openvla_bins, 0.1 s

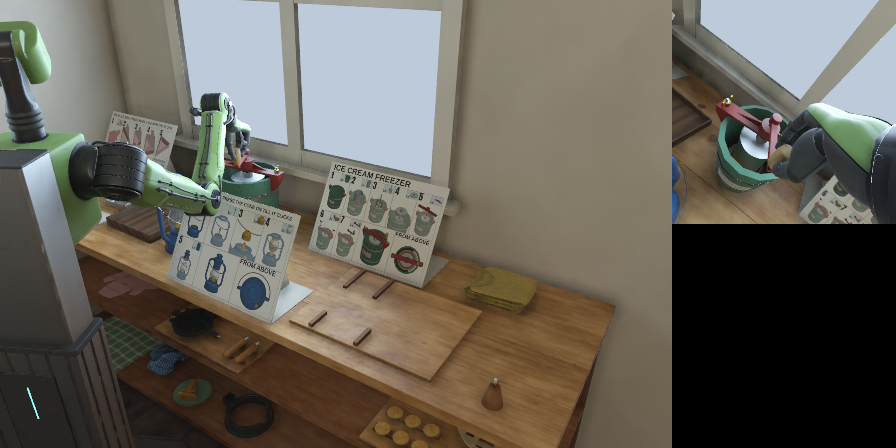R -316 -224 1770, -2 86 51, 43 -45 78, 18, tips 14 29 124, 24 62 126, 6 61 125, -10 44 55. Base. Camera 918, -2 -89 -46

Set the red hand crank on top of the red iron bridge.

129 130 129 128 128 128 7 128 128 128 128 128 128 128 128 128 128 128 128 128 128 128
